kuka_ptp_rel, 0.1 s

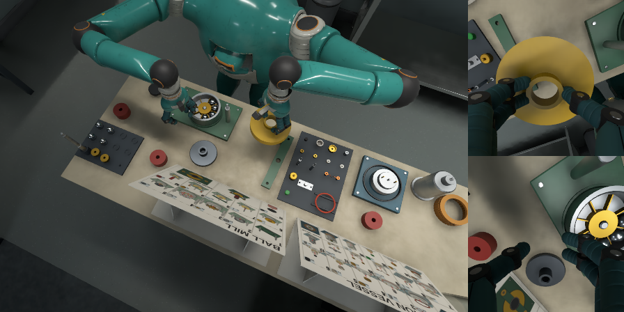R joints 111 52 -63 113 -80 98 114, 425 -67 107, 0 0 -100, -88 47 0, 39, tips 0 -29 146, 12 27 147, -12 28 147. L joints 116 88 -59 129 -62 100 -48, 361 228 184, 0 0 -100, -50 -87 0, 36, tips 0 27 145, 12 -26 146, -12 -27 146. Torso joints 403. Base. Camera 756 271 917, -31 -13 -94, -39 92 0

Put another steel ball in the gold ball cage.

R: PTP_REL {A1 -1.13, A2 2.30, A3 0.26, A4 -1.15, A5 -0.22, A6 0.04, A7 -2.35}
R: GRIP(39.7)
L: GRIP(21.7)
